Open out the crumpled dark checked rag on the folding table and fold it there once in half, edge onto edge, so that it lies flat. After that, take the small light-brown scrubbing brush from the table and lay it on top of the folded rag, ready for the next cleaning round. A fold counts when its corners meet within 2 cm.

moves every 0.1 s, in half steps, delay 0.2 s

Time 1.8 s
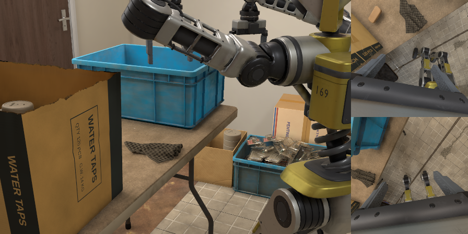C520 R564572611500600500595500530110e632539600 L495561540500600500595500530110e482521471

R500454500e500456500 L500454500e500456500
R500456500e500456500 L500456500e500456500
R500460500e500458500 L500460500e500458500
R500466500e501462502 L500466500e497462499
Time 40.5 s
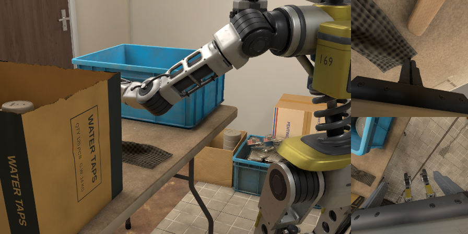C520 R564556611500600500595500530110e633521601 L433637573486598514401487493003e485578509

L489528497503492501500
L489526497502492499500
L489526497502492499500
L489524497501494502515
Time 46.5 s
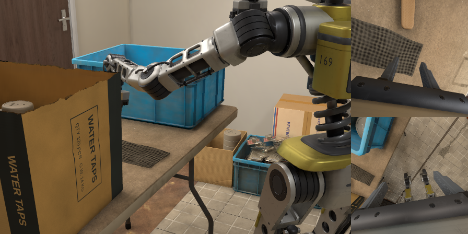C520 R564556611500600500595500530110e633521601 L440626577485597483408493539060e485571524

L499490445473476500500
L499490449478478500500
L500492469487488500500
L499496489494496501500
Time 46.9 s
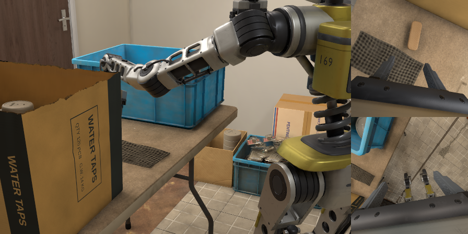C520 R564556611500600500595500530110e633521601 L440623565490592463403499524070e485570524

L499500498
hold
L498504496e495496494
L488522477
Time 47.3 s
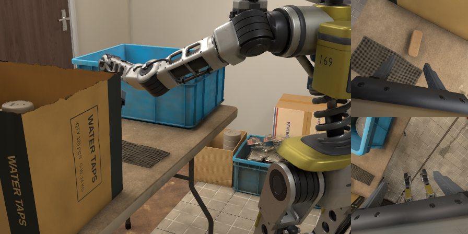C520 R564556611500600500595500530110e633521601 L440622562491590458402499520070e484569525

L477542455500502500497
L474556444
L475556446500502500500
L483550457
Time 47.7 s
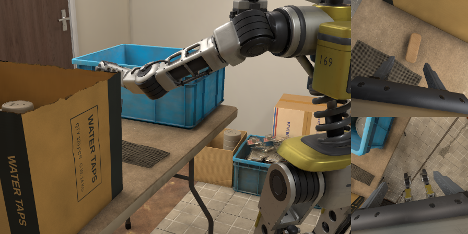C520 R564556611500600500595500530110e633521601 L436628556491590458402499521066e483570521

L490544471
L494544479
L495540482
L498524487
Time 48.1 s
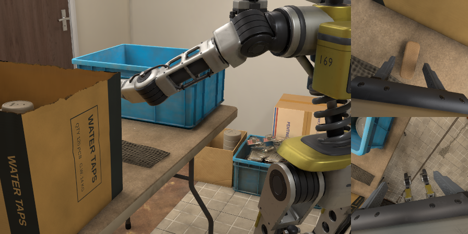C520 R564556611500600500595500530110e633521601 L433639547490590458402500522067e483573516

hold
L501500502
L501500502500500500460
L501500502500500500460
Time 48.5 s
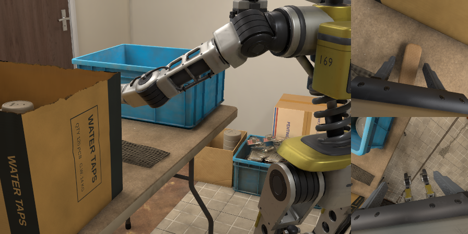C520 R564556611500600500595500530110e633521601 L433643545490590458402499522067e484575516

L500500500500500500460
L500500500502500499490
L500500500500500500490
L500500500500500500490
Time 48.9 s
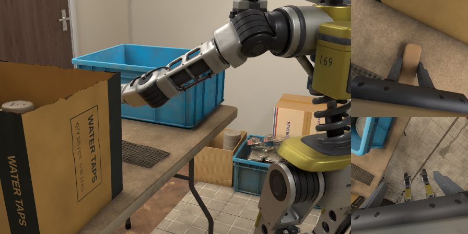C520 R564556611500600500595500530110e633521601 L433643545490590459402499522035e484575516

hold
hold
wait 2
L505468506
L514440513500502500500
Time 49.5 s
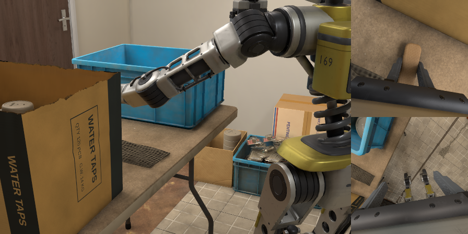C520 R564556611500600500595500530110e633521601 L433643545490591459402500522035e484575516

L527440522500506500500
L541462533500512500500
L550478544499518498500
L556490548499520498500
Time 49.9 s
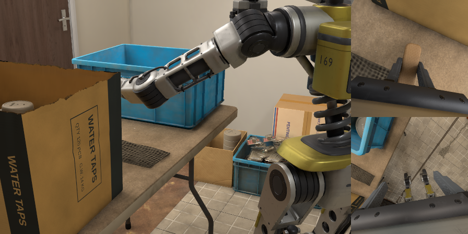C520 R564556611500600500595500530110e633521601 L437633549489591460403499525035e482574512

L558492551500522500500e509508513
L559496551500522500500
L554504549500520500500
L548520541500514500500
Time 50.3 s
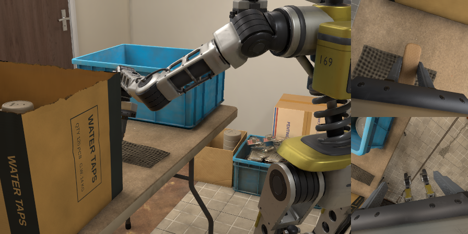C520 R564556611500600500595500530110e633521601 L449631559482591462408499540035e484576513

L533538530500508500500
L521550519
L509546509
L504534503
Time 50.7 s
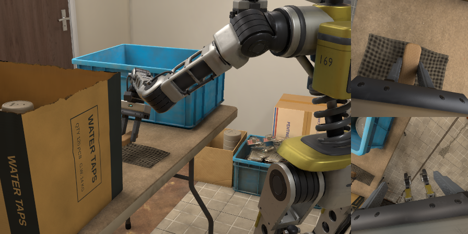C520 R564556611500600500595500530110e633521601 L458636567479591463412500548035e488579518

L500518500
hold
hold
hold
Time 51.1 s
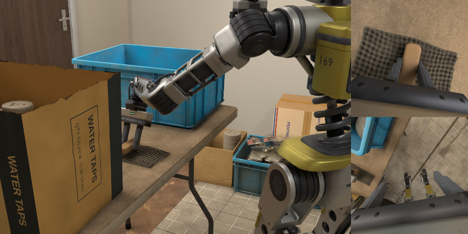C520 R564556611500600500595500530110e633521601 L458642568479591463412499548035e491581520

L500500500500500500527
hold
L500498500
hold
hold
